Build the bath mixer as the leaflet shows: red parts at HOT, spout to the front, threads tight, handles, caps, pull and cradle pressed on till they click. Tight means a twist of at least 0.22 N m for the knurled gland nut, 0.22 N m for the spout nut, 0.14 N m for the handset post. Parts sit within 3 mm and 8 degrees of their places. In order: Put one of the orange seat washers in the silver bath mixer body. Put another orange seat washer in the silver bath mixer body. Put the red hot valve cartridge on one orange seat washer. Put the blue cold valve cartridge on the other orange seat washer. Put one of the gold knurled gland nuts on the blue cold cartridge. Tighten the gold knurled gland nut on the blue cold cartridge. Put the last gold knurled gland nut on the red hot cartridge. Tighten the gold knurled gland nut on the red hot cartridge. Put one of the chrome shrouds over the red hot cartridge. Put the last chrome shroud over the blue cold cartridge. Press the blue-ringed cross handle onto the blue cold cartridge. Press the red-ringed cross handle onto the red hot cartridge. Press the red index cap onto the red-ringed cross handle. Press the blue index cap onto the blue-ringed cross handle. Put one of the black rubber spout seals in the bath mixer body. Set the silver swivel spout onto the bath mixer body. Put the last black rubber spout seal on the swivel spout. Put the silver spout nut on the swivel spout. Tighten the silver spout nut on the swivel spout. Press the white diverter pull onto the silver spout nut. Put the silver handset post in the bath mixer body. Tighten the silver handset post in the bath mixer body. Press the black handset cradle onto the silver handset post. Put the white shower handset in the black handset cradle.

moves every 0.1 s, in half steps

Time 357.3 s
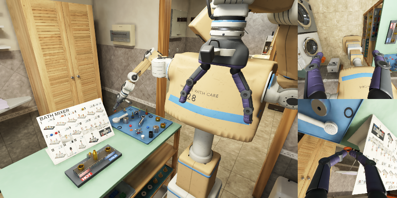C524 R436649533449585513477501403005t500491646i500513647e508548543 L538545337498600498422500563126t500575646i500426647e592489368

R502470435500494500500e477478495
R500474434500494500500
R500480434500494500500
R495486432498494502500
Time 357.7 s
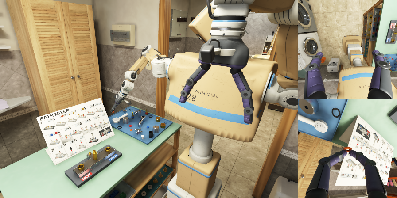C524 R435644518449585511481501402005t500491646i500512647e502545542 L538544337498600498422500563126t500575646i500426647e592489368

R496494434498494500500
R495500432500494500500
R493504432500494500500
R491506431500494500500
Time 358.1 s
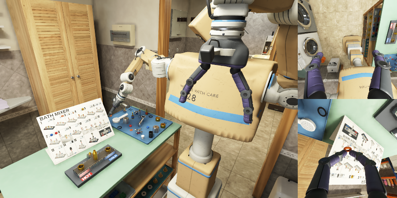C524 R434644503448585508486500401005t500491646i500512647e491547538 L538544337498600498422500563126t500575646i500426647e592489368

R493508432500494500500
R493508432500494500500e433524468
R493508432500494500500
R491506433500494500500
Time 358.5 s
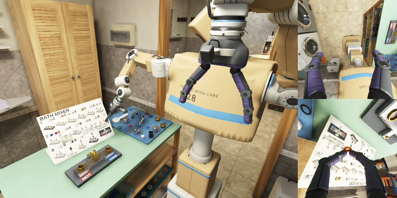C524 R431647489448585505490500400005t500491646i500512647e477551531 L538544337498600498422500563126t500575646i500426647e592489368

R491508431500494500500
R489508433500496500500
R489508433500496500500
R489510433500494500500
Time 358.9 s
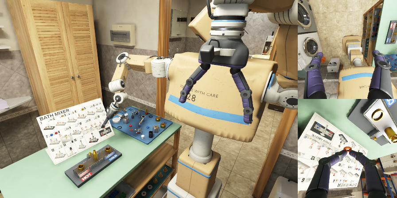C524 R429649474448585503494500400005t500491646i500512647e462555518 L538544337498600498422500563126t500575646i500426647e592489368

R490510435500494500500
R490510437502494500500
R490508437502494500500
R488510435500496500500
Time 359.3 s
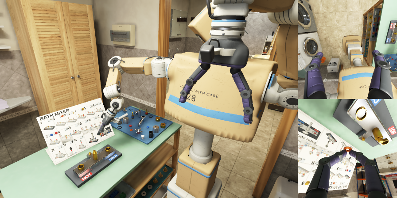C524 R426652460448585501499501400005t500491646i500512647e453559503 L538544337498600498422500563126t500575646i500426647e593489368

R486510437500496500500
R486510437500494500500e477508434
R486510437500494500500e480506436
R484510438500494502500
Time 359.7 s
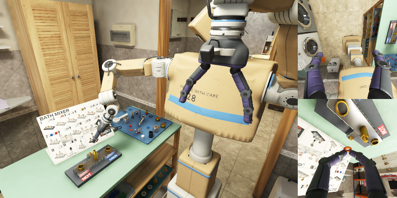C524 R422655446448585499502501400005t500491646i500512647e447561489 L538544337498600498422500563126t500575646i500426647e593489368

R484510438500494500500
R482512438498494500500
R480512438498494500500
R478512438500494500500
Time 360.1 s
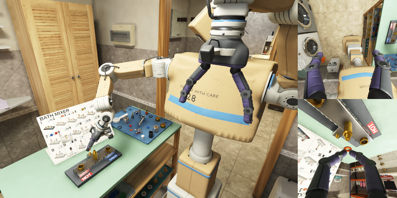C524 R417659432448585497507501400005t500491646i500512647e446564478 L538544337498600498422500563126t500575646i500426647e593489368

R480512440500494500500t500506498i500492497
R482518440500494502500i500491496e503516441
R483524446t500507497i500490496e505518443
R489526465498496500500t500508496i500488495e507518459
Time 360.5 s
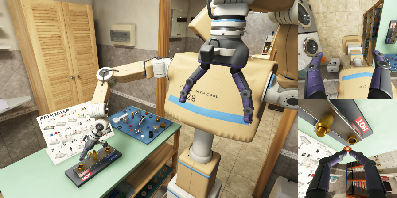C524 R412663420448585496510501401004t500491646i500512647e446567466 L538544336498600498422500563126t500575646i500426647e593489368

R498526486498498500500i500487495
R502522498
R502516502t500507497i500489496
Rt500505498i500493497
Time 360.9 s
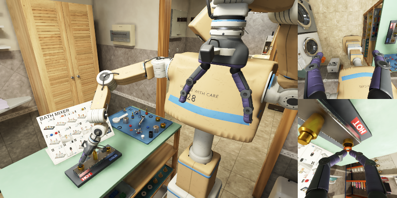C524 R412669418448585495511501401004t500491646i500512647e447570463 L538544337498600498422500563126t500575646i500426647e593489368

Rt500504498i500494497
R504496499
hold
hold
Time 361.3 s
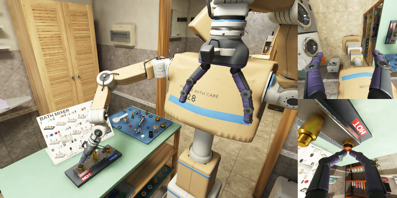C524 R412669418448585495511500401005t500491646i500512647e447570463 L538544337498600498422500563126t500575646i500426647e593489368

hold
hold
hold
R504496501
hold
hold
R502496502
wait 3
R502498500
R502502500
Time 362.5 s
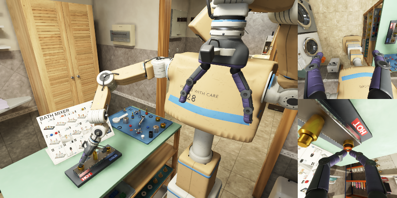C524 R412669418448585495511500401005t500491646i500512647e447570463 L538544337498600498422500563126t500575646i500426647e593489368

R504504501
R504504501
R504504499
R502504500
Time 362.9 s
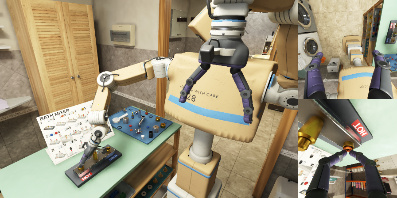C524 R412671418448585495511500401005t500491646i500512647e448572462 L538544337498600498422500563126t500575646i500426647e593489368

R502504502
hold
R504496499i500493498
Rt500505498i500492497
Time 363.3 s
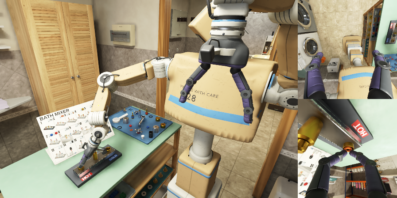C524 R412672418448585495511501401005t500492646i500513647e448572462 L538544337498600498422500563126t500575646i500426647e593489368

hold
hold
hold
hold
hold
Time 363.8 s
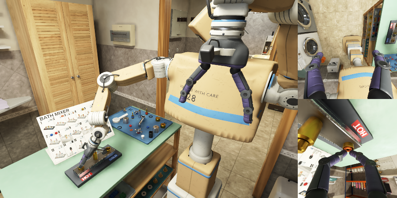C524 R412672418448585495511500401005t500491646i500513647e448572462 L538544337498600498422500563126t500575646i500426647e593489368

R504496501t500501499i500495498
Rt500495500i500501499
Rt500491500i500505499
Rt500491500i500506500
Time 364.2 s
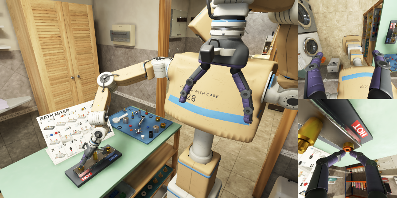C524 R412672418448585495511500401013t500485646i500514646e448572462 L538544337498600498422500563126t500575646i500426647e593489368

Rt500493501
Rt500498501
hold
R502494500t500501500
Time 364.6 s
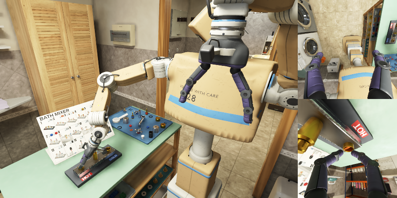C524 R412672418448585495511500401020t500481647i500517646e448572462 L538544337498600498422500563126t500575646i500426647e593489368

hold
hold
hold
R513492494
R521490487
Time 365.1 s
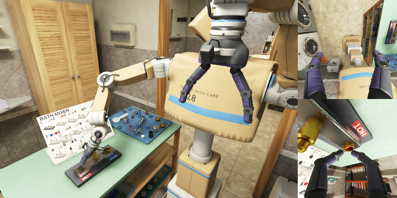C524 R412671417448585495511500401019t500482646i500518646e448572462 L538544337498600498422500563126t500575646i500426647e593489368

R518498486
R513508490
R505506491
R497500490
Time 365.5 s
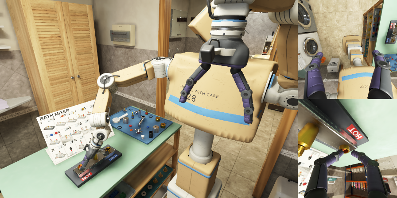C524 R415672415447585495511501401019t500482646i500518646e448573460 L538544337498600498422500563126t500575646i500426647e593489368

R495492493
R494482499
R491484511
R491492521
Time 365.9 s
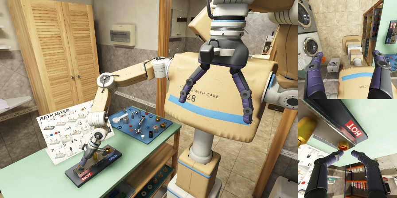C524 R412671415448585495511500401019t500482646i500518646e448572460 L538544336498600498422500563126t500575646i500426647e593489368

R494496519
hold
hold
hold
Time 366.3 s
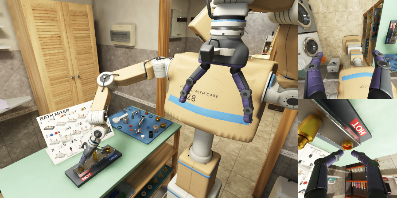C524 R411671417448585495511500401019t500482646i500518646e448572462 L538544337498600498422500563126t500575646i500426647e593489368

R504480503
R505464511
R517452536499502496500
R530450561501504490500t500501499
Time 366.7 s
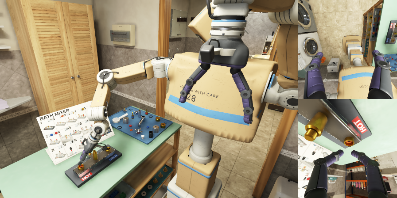C524 R413665420448586495511500401019t500482646i500518646e446568467 L538544336498600498422500563126t500575646i500426647e593489368

R540452578502506488500t500501500i500499501e495464567
R547456581502506488500i500499500e499466571
R549464586502506486500i500499500e506470578
R550476592502506486500
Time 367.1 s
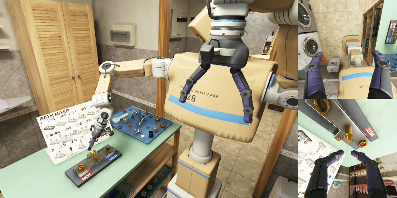C524 R422656437456590497507500400018t500483646i500517647e446561484 L538544337498600498422500563126t500575646i500426647e593489368

R552490594502506486500
R552504594502506486500
R550512592502506486500
R550514594500506484500
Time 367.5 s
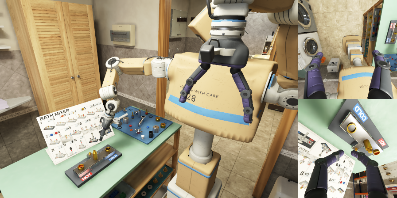C524 R432657457466594500502501400017t500483646i500517647e452559503 L538544337498600498422500563126t500575646i500426647e593489368

R552514592500506484500
R550514592500506486500
R550514592500506486500
R552516592500506486500
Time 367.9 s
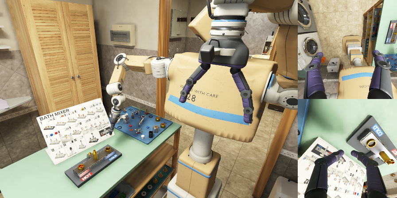C524 R443661477476597501498501400017t500483646i500517647e462555519 L538544337498600498422500563126t500575646i500426647e593489368

R552518592498506486500e556480557
R552518590498506486500e555484549
R552520588498504486500e545484539
R552524594500504486500e538486529
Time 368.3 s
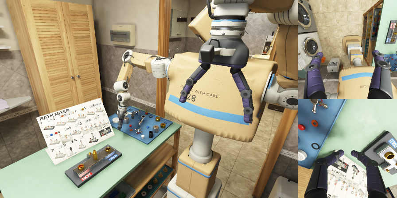C524 R454666497486599501494501400017t500483646i500517647e473551529 L538544337498600498422500563126t500575646i500426647e592489368

R550524592498506486500
R550526590498506486500
R550526590498506486500
R544524579498506488500
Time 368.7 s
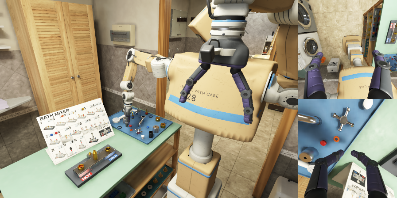C524 R464672516497600501490500401017t500483646i500517647e479549532 L538544337498600498422500563126t500575646i500426647e592489368

R529528557e478510487
R512530529e435514452
R505526509e430518444
R506518499500500498500
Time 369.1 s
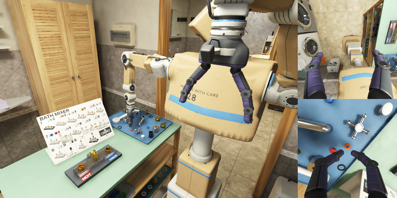C524 R467678524500600501488501401017t500483646i500517647e469551526 L538544337498600498422500563126t500575646i500426647e592489368

R504508498
hold
hold
hold
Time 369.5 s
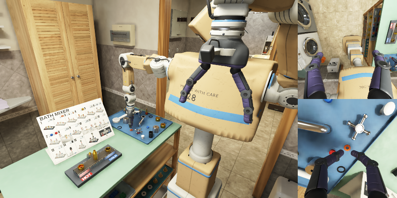C524 R468680524501600500488500401017t500483646i500517647e467553524 L538544337498600498422500563126t500575646i500426647e593489368

R502510500
R502524502
R504528501
R506524499
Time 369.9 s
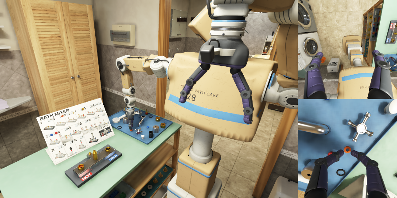C524 R468684524501600500488500401017t500483646i500517647e462558518 L538544336498600498422500563126t500575646i500426647e592489368

R506514501
hold
hold
hold
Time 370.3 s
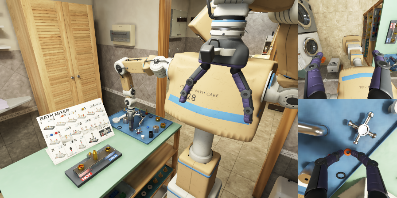C524 R468686524501600500488500401017t500483646i500517647e461561516 L538544337498600498422500563126t500575646i500426647e593489368

hold
R500498498
R500500498
R500502500
Rt500506500i500495500
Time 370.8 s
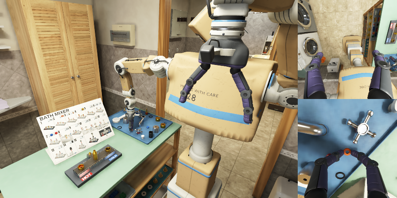C524 R468687524501600500488500401017t500483646i500517647e461562516 L538544337498600498422500563126t500575646i500426647e593489368

hold
Rt500506500i500495500
R502498500t500500499i500494500
R502500500i500494499
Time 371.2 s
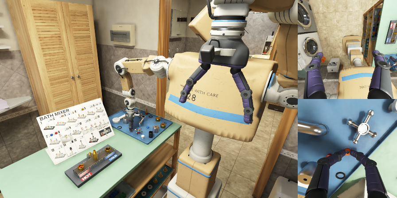C524 R468687524501600500488500401010t500488647i500514647e461562516 L538544337498600498422500563126t500575646i500426647e593489368

Ri500493499
Ri500493499
hold
Rt500499500i500493499
Rt500501500i500496498
Rt500504499i500491497
Rt500507497i500487494
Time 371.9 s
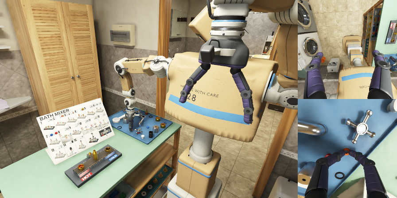C524 R468687524501600500488500401008t500487646i500511647e461562516 L538544337498600498422500563126t500575646i500426647e592489368

Rt500507497i500486494
hold
hold
R502488504
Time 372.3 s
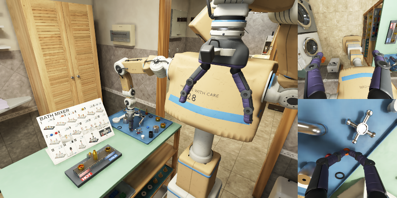C524 R468687524501600500488500401006t500487645i500510647e461562516 L538544337498600498422500563126t500575646i500426647e592489368

R500476502
R496464488500502500500
R495456478500504500500e524454529 Le496504501
R491458463500510500500e519460522
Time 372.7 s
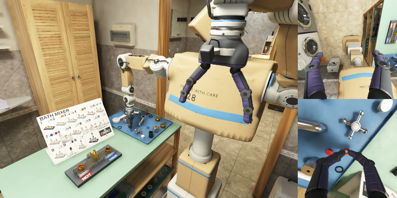C524 R466680521500600500486501401006t500487646i500510647e465554521 L538544337498600498422500563126t500575646i500426647e593489368

R486468453502516500500e507474505 Le496502501
R479478446500520500500e500488498
R481482446500520500500e497496494
R478480440500520500500
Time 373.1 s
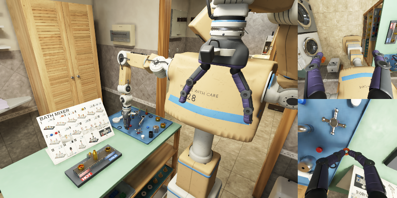C524 R462675509501600501472501404006t500487646i500510647e466550522 L538544337498600498422500563126t500575646i500426647e592489368

R480480440500520500500
R478482440500520500500
R478482438500520500500
R478482438500520500500
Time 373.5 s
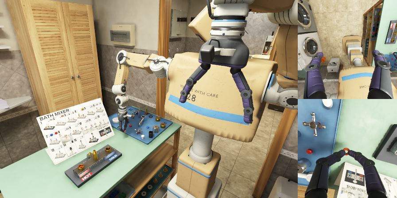C524 R457672497501600501458501409006t500487646i500510647e464551521 L538544337498600498422500563126t500575646i500426647e592489368

R480482436500520500500
R480482438500518500500
R478484438500518500500
R478484440502520500500
